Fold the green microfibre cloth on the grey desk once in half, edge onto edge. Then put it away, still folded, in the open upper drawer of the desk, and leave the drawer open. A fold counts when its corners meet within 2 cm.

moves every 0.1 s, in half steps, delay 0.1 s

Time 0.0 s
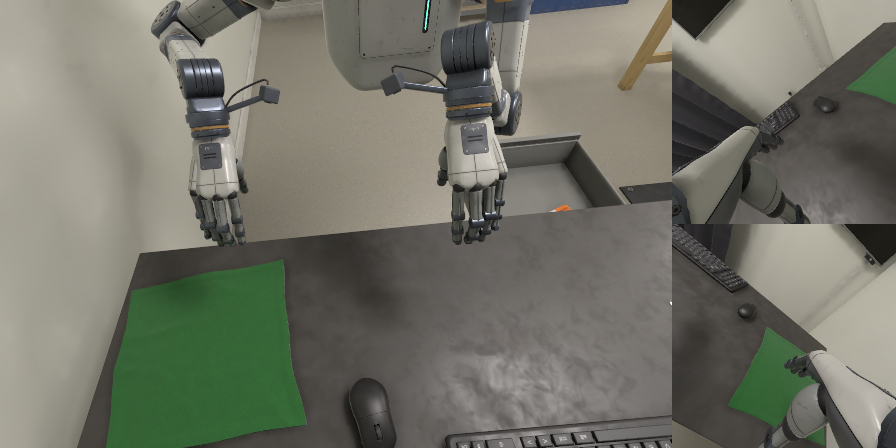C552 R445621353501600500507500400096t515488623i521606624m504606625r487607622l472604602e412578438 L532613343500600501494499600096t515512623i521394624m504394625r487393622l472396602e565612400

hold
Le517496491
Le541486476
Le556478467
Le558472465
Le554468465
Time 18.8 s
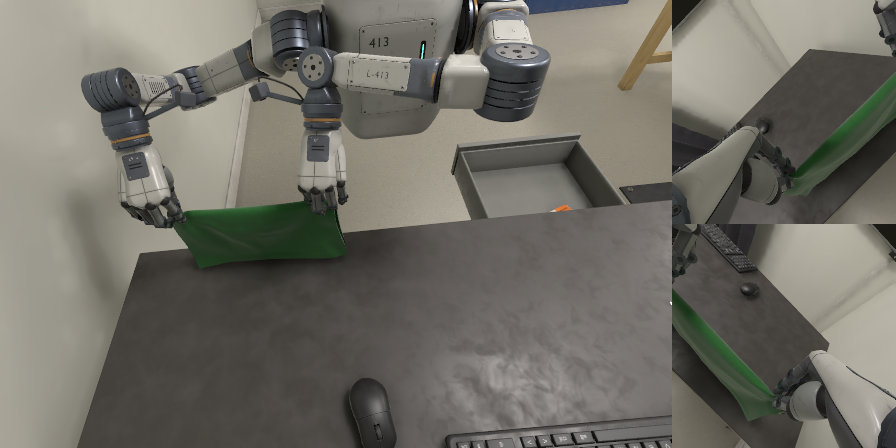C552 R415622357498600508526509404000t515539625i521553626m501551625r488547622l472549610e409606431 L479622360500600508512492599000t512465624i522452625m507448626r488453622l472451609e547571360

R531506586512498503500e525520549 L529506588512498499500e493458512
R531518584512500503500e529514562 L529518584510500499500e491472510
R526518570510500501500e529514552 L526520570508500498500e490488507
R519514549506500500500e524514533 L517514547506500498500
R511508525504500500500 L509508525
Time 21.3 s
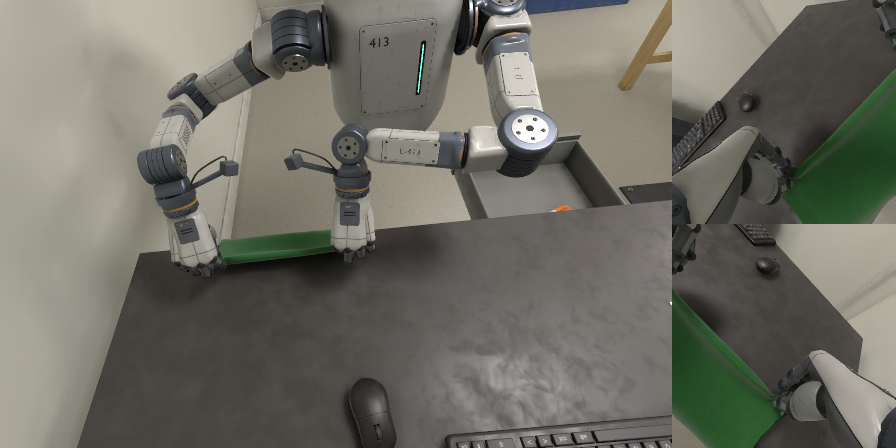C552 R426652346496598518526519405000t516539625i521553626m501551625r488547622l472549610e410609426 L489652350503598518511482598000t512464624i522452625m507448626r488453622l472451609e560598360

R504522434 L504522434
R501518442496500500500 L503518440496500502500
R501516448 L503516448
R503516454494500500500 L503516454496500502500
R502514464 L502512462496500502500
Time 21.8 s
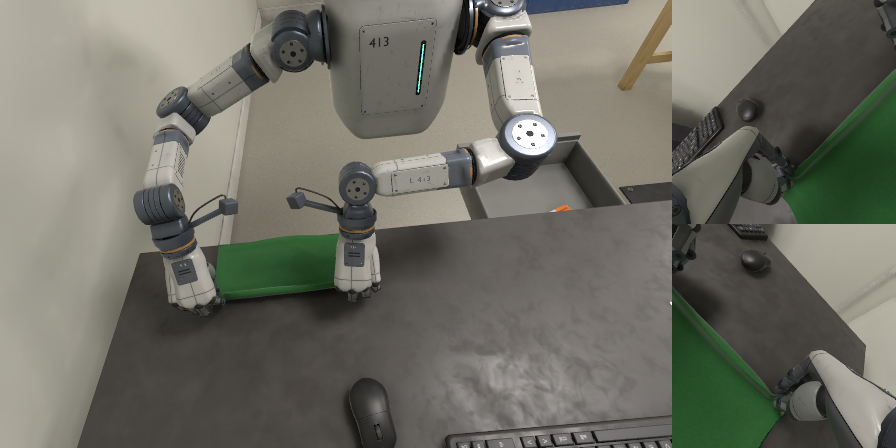C552 R426658329496599517527517405000t516539625i521553627m501551625r488547622l472549610e409607411 L490659333502599517511483598000t512464624i522452625m507448626r488453622l472451609e560600361

R501510474496500498500 L502508472496500500500
R501506484 L501504482
R500502492498500500500
L500500498
hold
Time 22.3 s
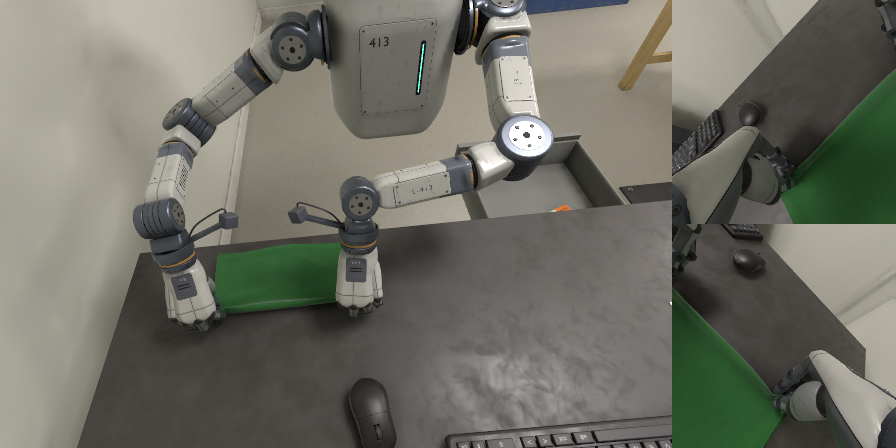C552 R427660324497599514527514405000t516539625i521554627m501551625r488547622l472549610e412611406 L491661328502599515511485598000t512464624i522452625m507448626r488453622l472451609e560601361

hold
Rt505543475i497475487m503490494r500502500l500502500 L500498500t509459478i497521489m498513493r500498500l499498501
R500498500t502521490i499492496m503501498r500508500l498510501 Lt506479491i499504497m498501497r499488501l498490501
Rt500492498i499511499m502514500r499518501l499520501 L500498500t504505499i500482501m499487499r499479500l499479501
R500498500t499480500i499517499m501518501r499520501l500521500 L500498500t504515500i500482500m501481500r499478500l500477500
R500498500t499477500i499518498m502518500r500514500 L500496500t504519501i499477499m501480500r501485499l502485499
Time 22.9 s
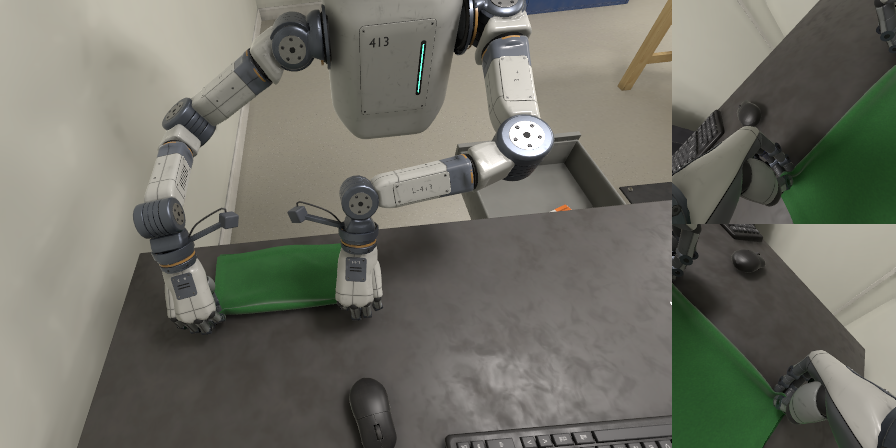C552 R427660324497599514527514405004t516539623i521559626m503559625r487558622l471563611e412611406 L491660328502599514511485598006t513463623i522443626m504441625r487439622l471437610e560601361

R500496500t499483500m501512500r501509499l502507499 Lm500489500r501492499l501493499
Rt500495500i500504500m501505500r501506499l501504499 L500498500t500505501i500493500m500496500l501497499
R500494500t500501500m500501500 L500496500498502502500i500500501m500501500r500499500
R500482498m500499500 L500482500494506502500t500498500
R500466496i500499500 L500468498490510503500
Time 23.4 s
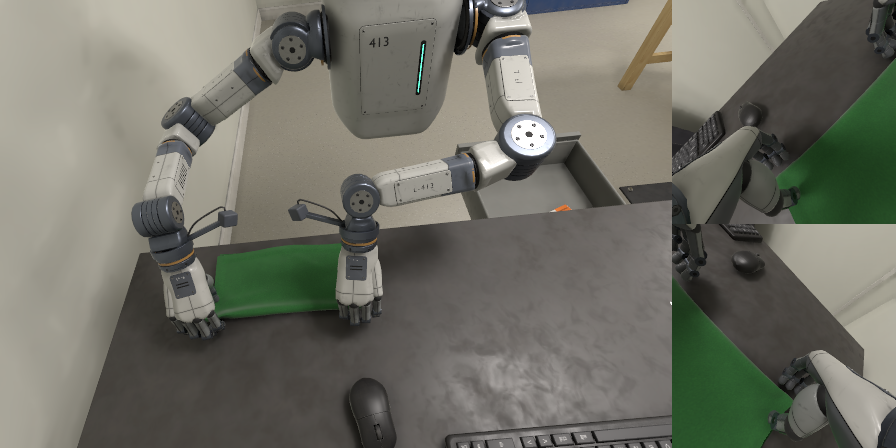C552 R427658324497599514527514405038t515520624i521573625m504573625r488572622l473575609e412611406 L491659328502599513512487598038t515480625i521426625m504427625r487427621l472425609e560601361

R498450498i500499500 L500458500486516503500e524476493
R496444502 L502454502484524503500e532474494
R485452509498502500500 L502466506488530503500e532480496
R477464517496504500500 L499480512494532504500e534488500
R473472525 L499490516498534502500e530492502
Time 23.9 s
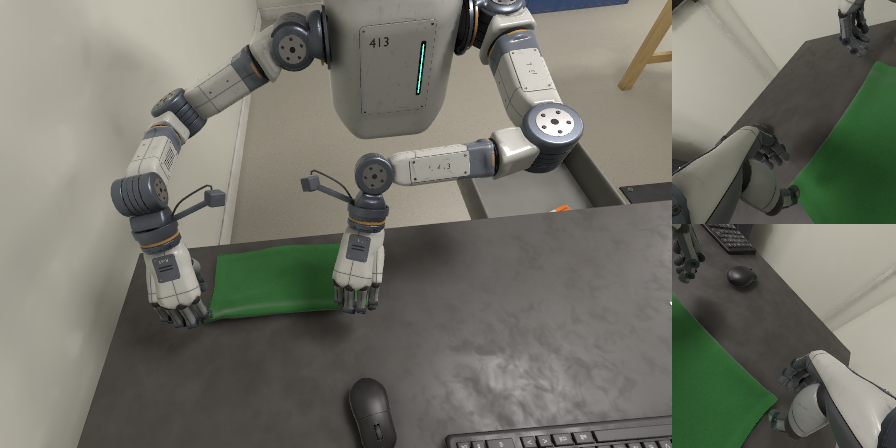C552 R424646325497599512526513404036t515521624i521572625m504572625r488573622l473575609e409605406 L491649328500600501533499594036t515478624i521427626m504427625r487427621l472425609e567595359

R473474525496502500500 L501494516500534500500e526492501
R473478525496504498500 L501498516500534500500e524492501
R471480526496504498500 L499500518500534500500
R468480528 L499500518500534500500
R470480528498502500500 L501500516500534500500
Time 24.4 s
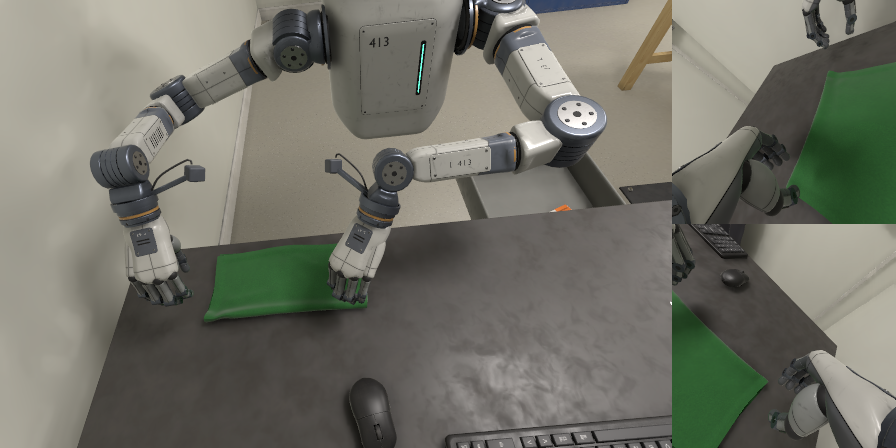C552 R417639332498600509523509403036t515521624i521572625m504572625r488573622l473575609e407603415 L491648333500600500561500579036t515478624i521427626m504427625r487427621l472425609e574593360

R470480528498504500500 L501500516500534500500
R468482528498504500500 L501500518502534500500
R468482528496504500500 L499498518502536500500
R470482528496504500500 L499500516500534500500
R471480526498504500500 L499500518500534500500
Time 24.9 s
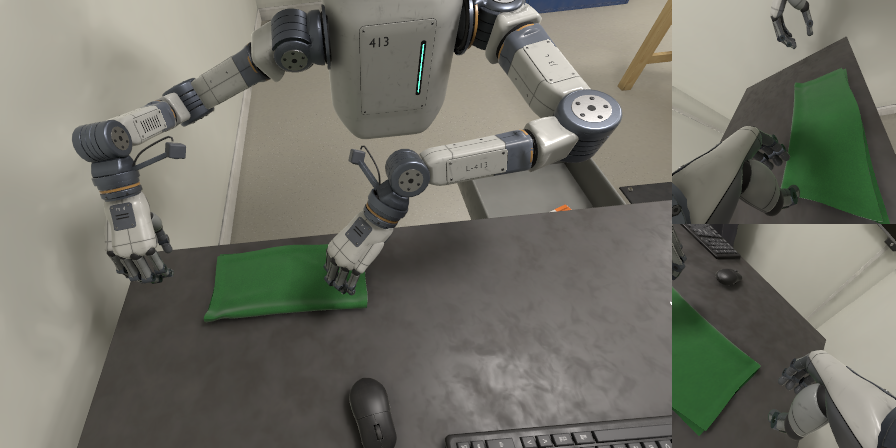C552 R408634340499600505520505402036t515521624i521572625m504572625r488573622l473575609e409608421 L491648338500600501584500555036t515478624i521427626m504427625r487427621l472425609e579592360

R471480526498504500500 L501500518500534500500
R471480526498502500500 L501500516500534500500
R471480526498502500500 L501500516500534500500e504492500
R471480526496504500500 L501500518500534500500e498490498
R473482527496504500500 L499500518500534500500
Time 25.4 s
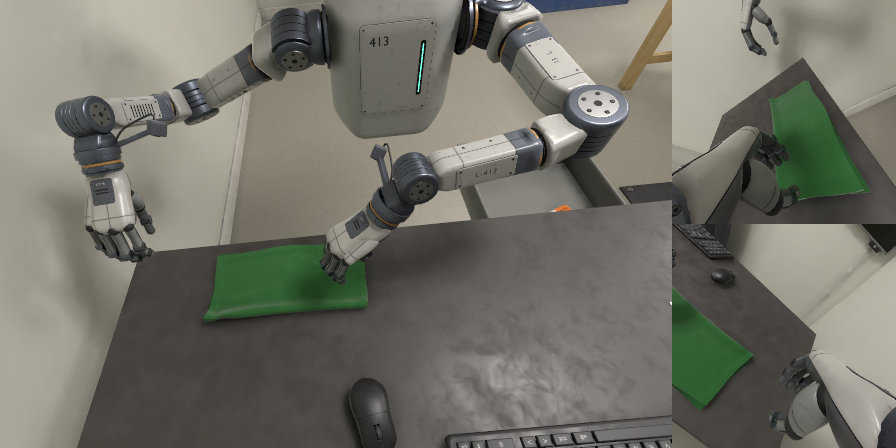C552 R400628347499600502517502401036t515521624i521572625m504572625r488573622l473575609e410610425 L491647342500600500597500525036t515478624i521427626m504428625r487427621l472425609e580590360

R477486523498502498500 L499500514500528500500
R483488515 L500498508500518500500
R492494508 L500500506500510500500
R498498502
hold
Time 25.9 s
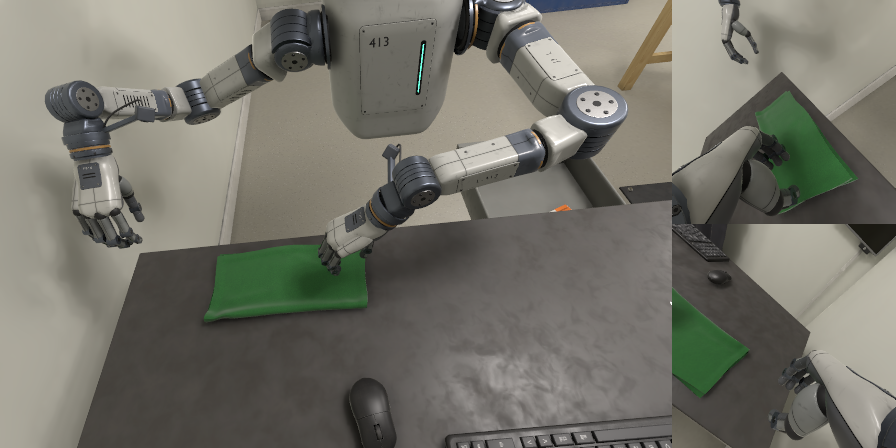C552 R395625351500600500515500401036t515521624i521572625m504572625r488573622l473575609e411611426 L491647345500600500600500506036t515478624i521427626m504428625r487427621l472425609e580590360

hold
L500502500
L498518504
L494538508
L492552508
L494554508
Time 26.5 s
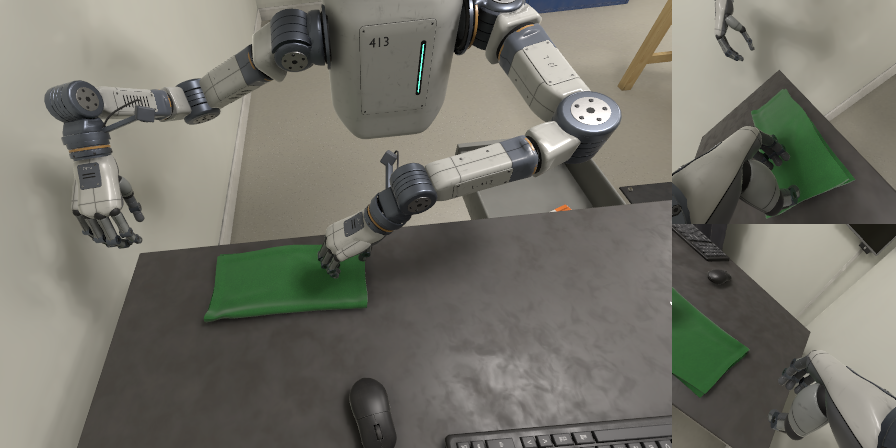C552 R395625351500600500515500401036t515521624i521572625m504572625r488573622l473575609e411611426 L490653346500600500600500506036t515478624i521427626m504428625r487427621l472425609e579593361

L496544506
L498530500
L500518500
L502510500
L502508500
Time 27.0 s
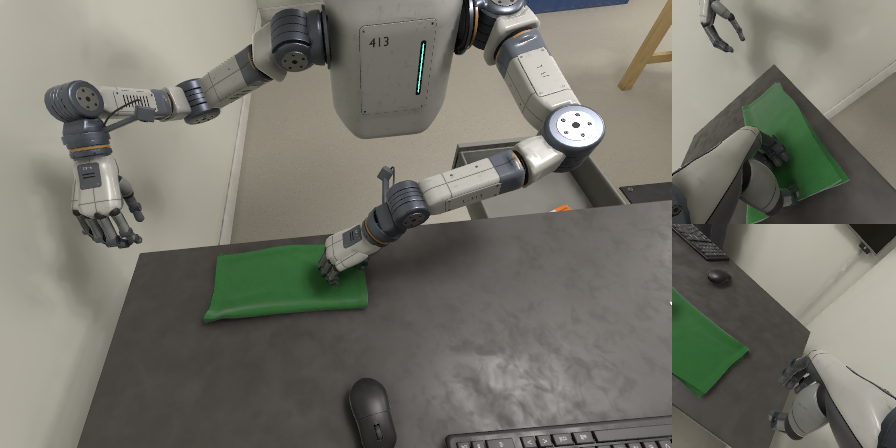C552 R395625351500600500515500401036t515521624i521572625m504572625r488573622l473575609e411611426 L489662347499600500600501506036t515479624i521428626m504428625r487427621l472425609e577598362

Lt499500500
hold
hold
Lm499499501
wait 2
Lt500496500i500505500m500505500r500505500l500505500
hold
Lt500496500i500506500m500505500r500505500l500505500
Lt500496500i500506500m500505500r500505500l500505500
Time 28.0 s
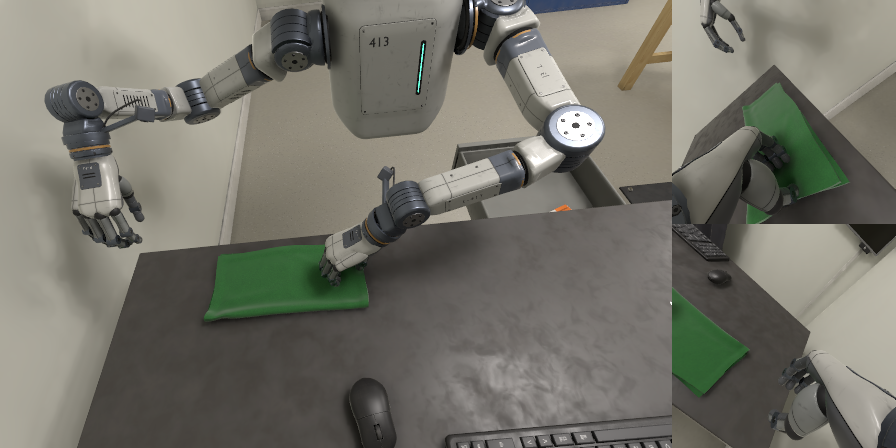C552 R395625351500600500515500401036t515521624i521572625m504572625r488573622l473575609e411611426 L489662347499600500600501506029t515476624i521431626m504432625r487432622l472429609e577599362

Lt500496500i500506500m500505500r500505500l500505500
Lt500496500i500506500m500505500r500505500l500505500
Lt500496500i500507499m500505500r500505500l500505500
Lt500495500i500507499m500505500r500505500l500505500
Lt500495500i500506500m500505500r500505500l500505500
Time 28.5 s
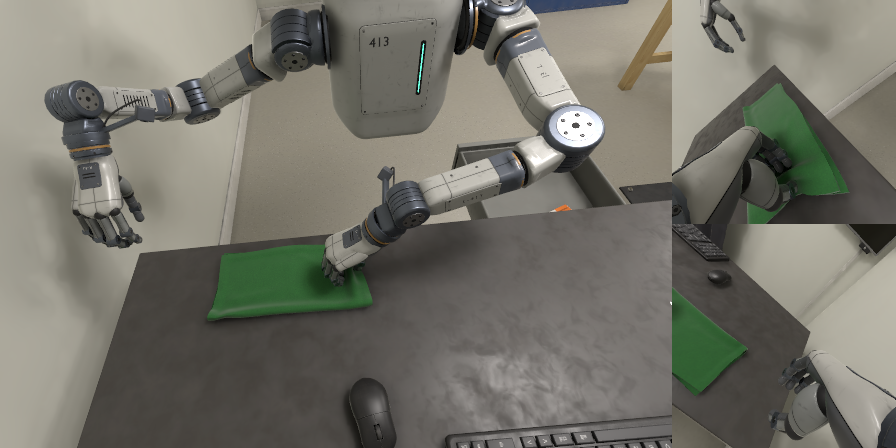C552 R395625351500600500515500401036t515521624i521572625m504572625r488573622l473575609e411611426 L489662347499600500600501506018t515472624i521439625m504439625r487439622l472437609e577599362

Lt500495500i500505500m500504500r500505500l500505500
L502508500t500494500i500505500m500504500r500505500l501505500
Lt500494499i500507499m500505500r500505500l501505500
Lt500493499i500507499r500505500l500505500
Lt500497499i500507499m500505500r500506500l500505500
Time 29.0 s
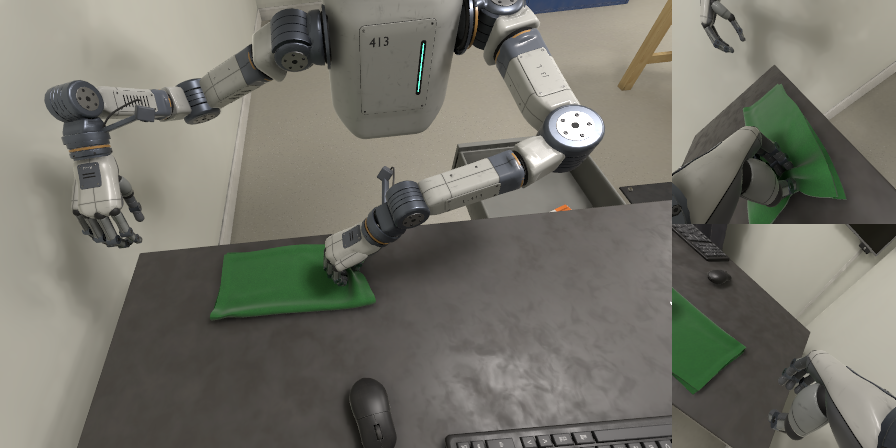C552 R395625351500600500515500401036t515521624i521572625m504572625r488573622l473575609e411611426 L489662347499600500600501506008t515468625i521445626m504445625r487446622l473444609e577599362

L504508502i500502499m500506500r500506500l500505500
Ll500505500
L504508500i500501499m500507499
Lt503479494i499512496m501505497
Lt505462484i498520491m501509494
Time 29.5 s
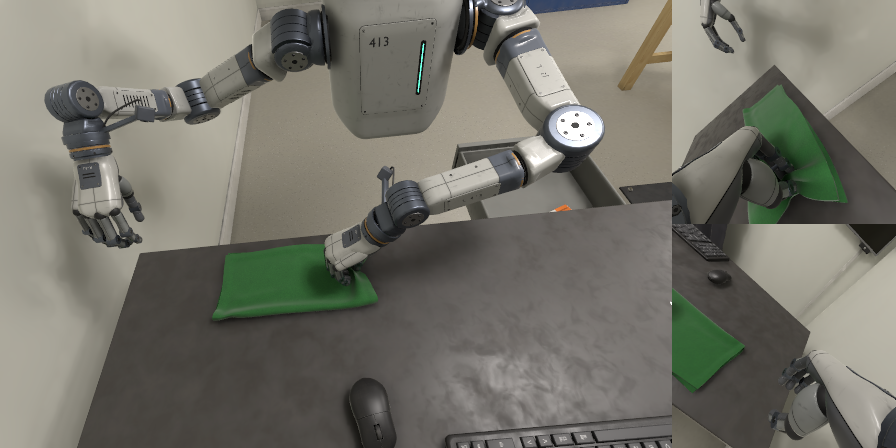C552 R395625351500600500515500401036t515521624i521572625m504572625r488573622l473575609e411611426 L488661347499600500600501506006t514471625i521449626m504450626r487453622l472451609e577599362

Lt507450473i497526486m501512492
hold
Lm500513493
hold
hold
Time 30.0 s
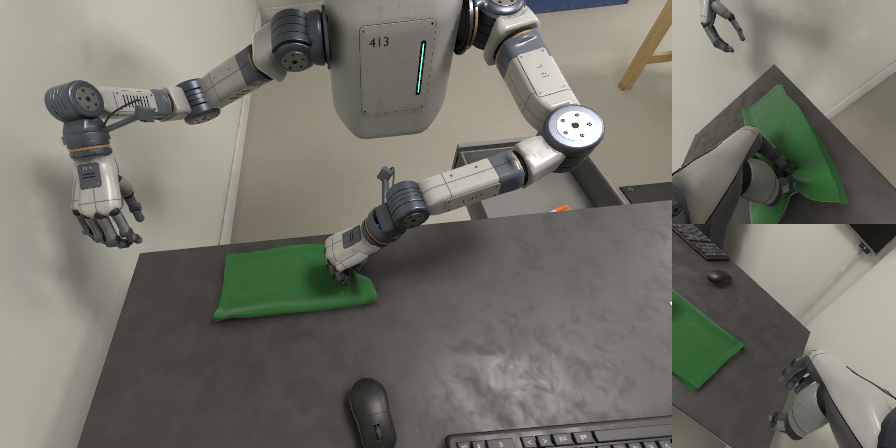C552 R395625351500600500515500401036t515521624i521572625m504572625r488573622l473575609e411611426 L489662347499600500600501506002t515467625i522451625m508449625r487453622l472452609e577599362

Lm498514493
L500496500t507453473i496526485
L500478498
L500454498
L498424496
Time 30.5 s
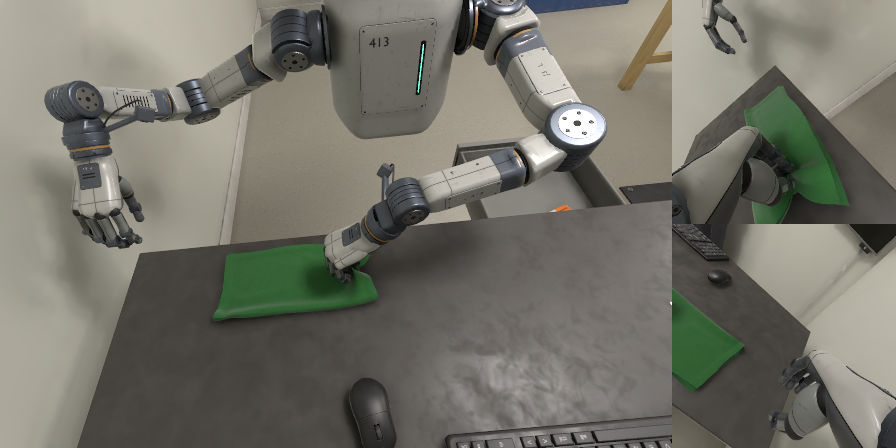C552 R395625351500600500515500401036t515521624i521572625m504572625r488573622l473575609e411611426 L489658347500600500600500506001t515466625i522450626m503450626r487453622l472452609e577598361

L494406494
L496400494
L498398496e496442492
L506398496e504438496
R500500500498502500500 L512400499
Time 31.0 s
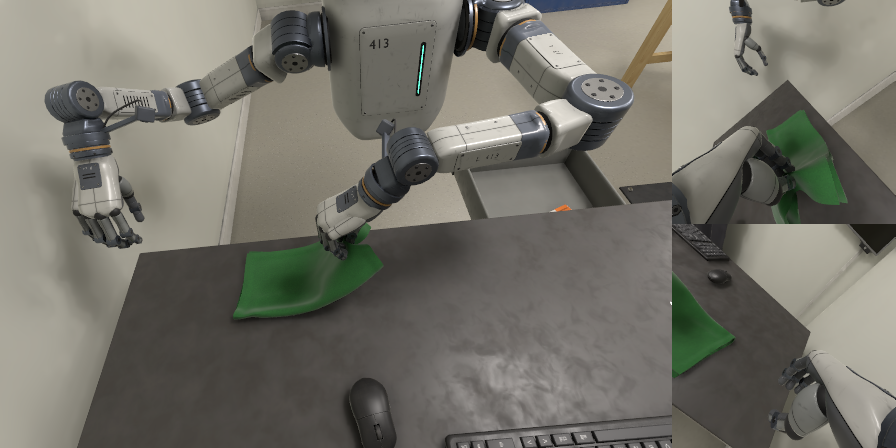C552 R395625351500600500515500401036t515521624i521572625m504572625r488573622l473575609e411612426 L488632345499600500600501506001t515466625i522450626m503450626r487453622l472452609e578585359

R500500500 L522402497
R500502500500500500500 L530406500502500498500m502514492
L538406500
L544408502
L552412505e531458518
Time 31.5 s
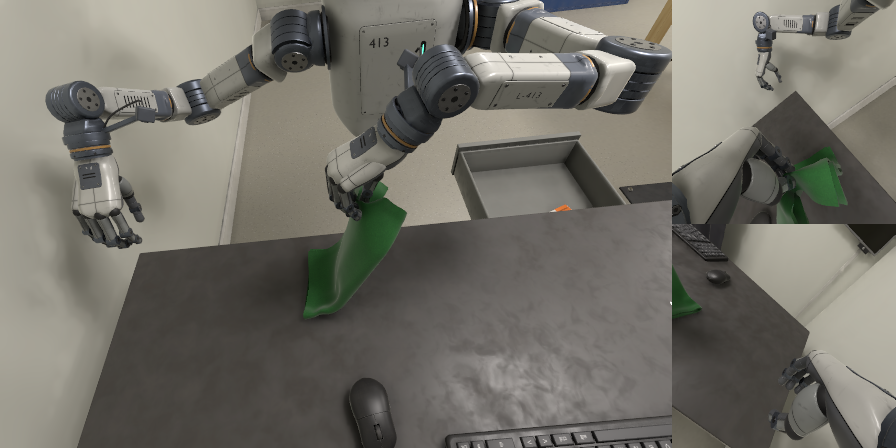C552 R395625351500600500515500401036t515521624i521572625m504572625r488573622l473575609e411612426 L496605345500600501600500506001t515466625i522450626m505450626r487453622l472452609e583572361

L558418509500500498500i496527485e537460522
L567428514e545470526
R500500500 L577440520
L585456527
L590470531
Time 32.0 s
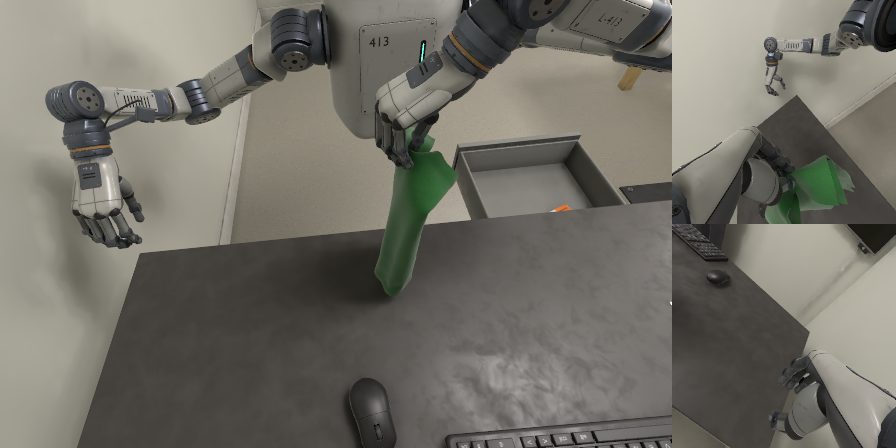C552 R395625351500600500515500401036t515521624i521572625m504572625r488573622l473575609e411611426 L515585349500600500600500507001t515466625i522450626m505450626r487453622l472452609e595563368

L592482533
L594490535e567514556
L594498537e565514564
L594502539e560520567
L594506541e556524573
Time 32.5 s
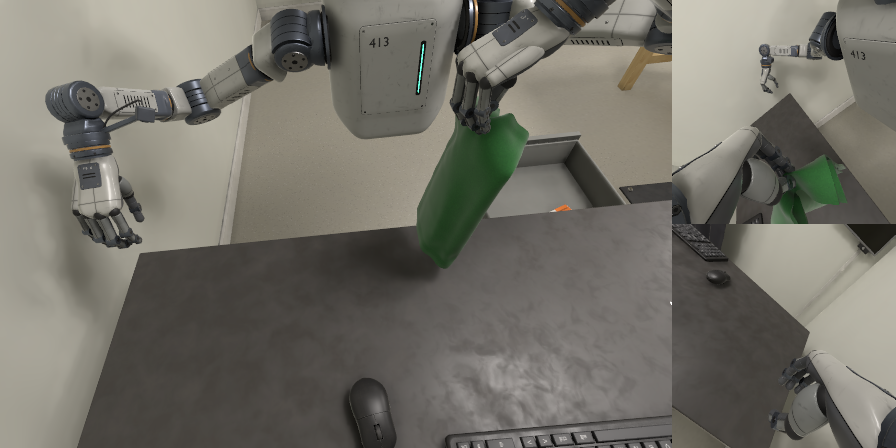C552 R395625351500600500515500401036t515521624i521572625m504572625r488573622l473575609e411612426 L540581359500600500600500506001t515466625i522450626m505450626r487453622l472452609e613566382

L592508545e552522581
L587510553
L581512559
L577516564
L572516568
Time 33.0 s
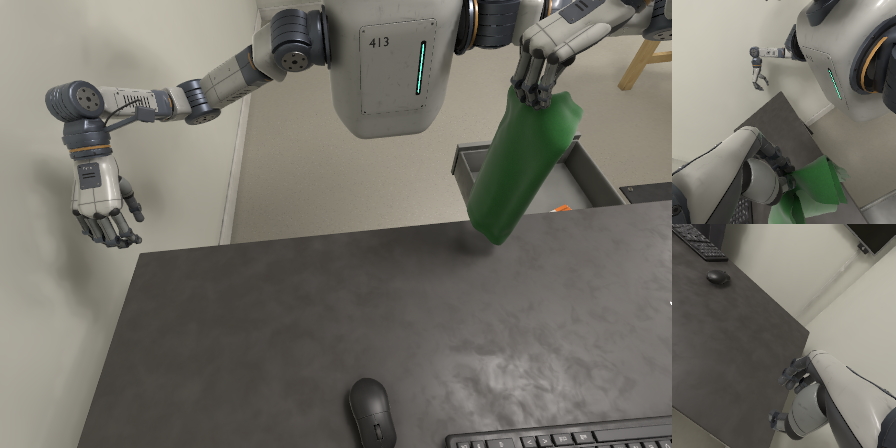C552 R395625351500600500515500401036t515521624i521572625m504572625r488573622l473575609e411611426 L564584373500600500600500507001t515466625i522450626m505450626r487453622l472452609e627573406

L564520576
L556524581
L549524585
Re500500498 L547526587e476524617
L545526587e464528606
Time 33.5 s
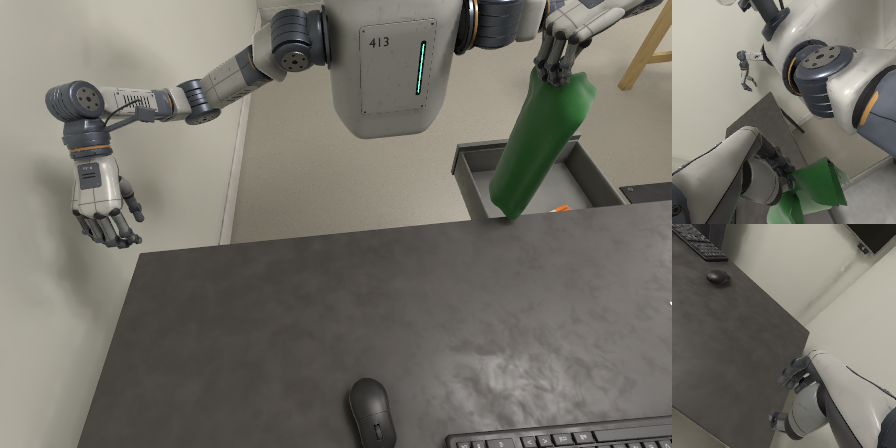C552 R395625351500600500515500401036t515521624i521572625m504572625r488573622l473575609e411611426 L581589395500600500600500507001t515466625i522450626m505450626r487453622l472452609e629578439

L543526585e457532598
L534520570e460526572
L523514549e472522543
L513508525e485512521
hold
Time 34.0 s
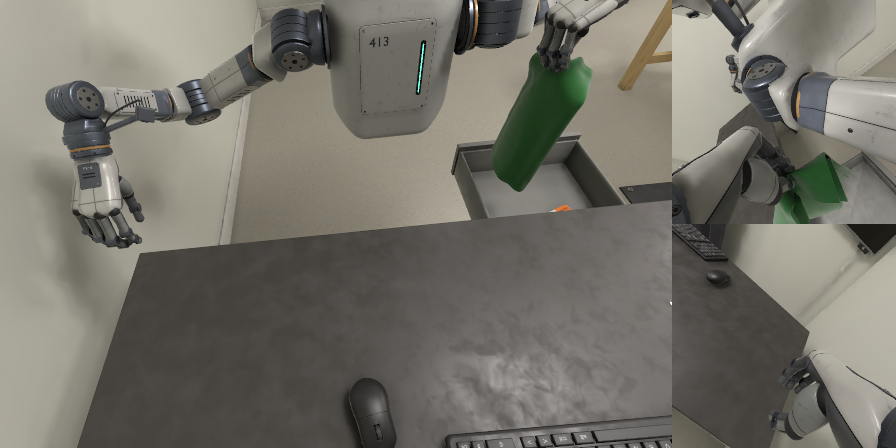C552 R395625351500600500515500401036t515521624i521572625m504572625r488573622l473575609e411612426 L590595413500600500600500506001t515466625i522450626m505450626r487453622l472452609e619586462

hold
L500500498502500500500
hold
hold
hold
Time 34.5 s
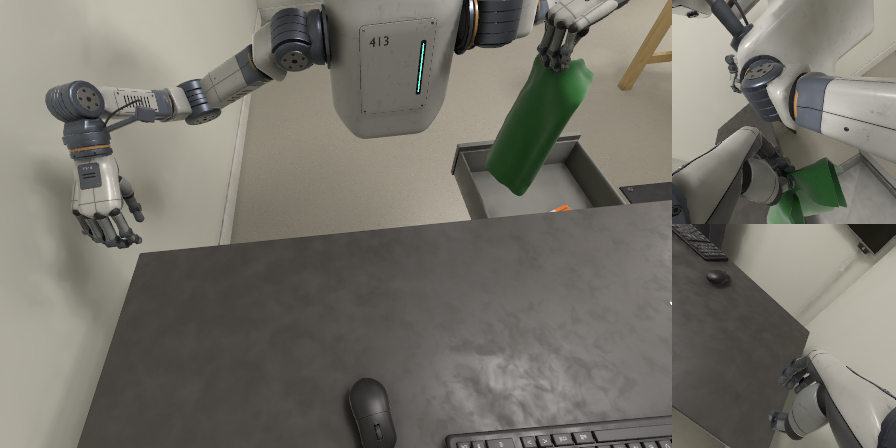C552 R395625351500600500515500401036t515521624i521572625m504572625r488573622l473575609e411611426 L590595414500600501600500506001t515466625i522450626m505450626r487453622l472452609e618586463

hold
hold
hold
hold
hold
